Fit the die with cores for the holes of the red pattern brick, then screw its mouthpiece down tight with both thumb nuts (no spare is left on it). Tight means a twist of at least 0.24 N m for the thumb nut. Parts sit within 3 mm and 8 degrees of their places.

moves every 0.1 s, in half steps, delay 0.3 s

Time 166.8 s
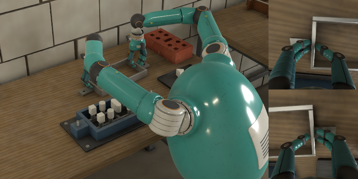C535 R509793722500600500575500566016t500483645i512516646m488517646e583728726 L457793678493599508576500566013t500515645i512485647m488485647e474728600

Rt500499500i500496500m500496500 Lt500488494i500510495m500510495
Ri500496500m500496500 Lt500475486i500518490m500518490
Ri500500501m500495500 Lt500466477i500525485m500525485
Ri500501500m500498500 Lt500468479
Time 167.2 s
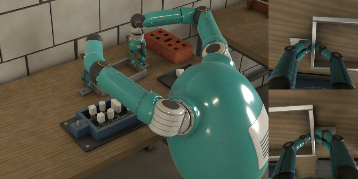C535 R509793722500600500575500566008t500486646i512512646m488512646e583728726 L457793678493599508575500566006t500512646i512489648m488489648e474728600

Rt500513495i500491496m500492496
Rt500525487i500481490m500482490
Rt500533480i500474486m500475485
R500500500t500531480
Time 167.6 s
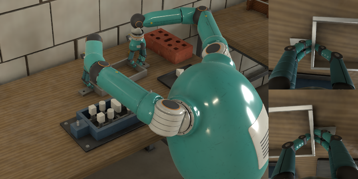C535 R509793723500600500575500566007t500485645i512510647m488509647e583728726 L457793678493599507576501566002t500510644i512490646m488491646e474728600

hold
Rt500530481
Rm500475486 L501496498
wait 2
R500496500499500502500 L503492500
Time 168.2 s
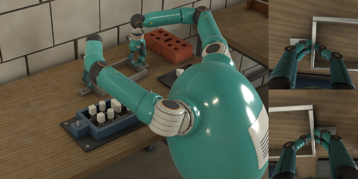C535 R509793722500600500575500566002t500488644i512508646m488508646e583728726 L457793678493599507576501566002t500510644i512490646m488491646e474728600

R500490500 L503488500
R501486498 L503484500
R501482498 L503480500503500500500
R501480498 L500476500
R500480497 L501480498
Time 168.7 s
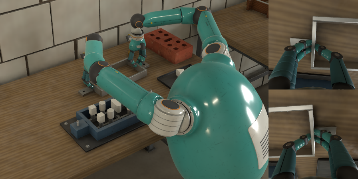C535 R509793722500600500575500566002t500488644i512508646m488508646e583728726 L457793678493599507576501566002t500510644i512490646m488491646e474728600

L503480500
R501482498
R501484498
L503492497
